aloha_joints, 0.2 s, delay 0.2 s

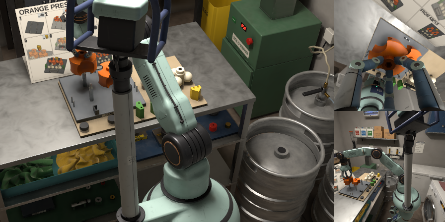R joints -15 35 60 -2 78 105, 584 154 196, 0 0 -100, 0 -100 0, 24, tips 0 -22 146, 16 10 147, -16 9 146. Torso joints 279. Base. Camera -1016 544 1444, 66 -31 -69, -39 -92 4
[-0.262, 0.617, 1.039, -0.037, 1.357, 1.839, 0.17, 0.000, -0.022, 0.146, 0.016, 0.010, 0.147, -0.016, 0.009, 0.146, 0.279, 0.000, 0.000, 0.000]

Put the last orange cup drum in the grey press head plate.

[-0.261, 0.605, 1.083, -0.034, 1.306, 1.829, 0.06, 0.000, -0.010, 0.140, -0.002, 0.000, 0.137, 0.000, 0.002, 0.138, 0.279, 0.000, 0.000, 0.000]
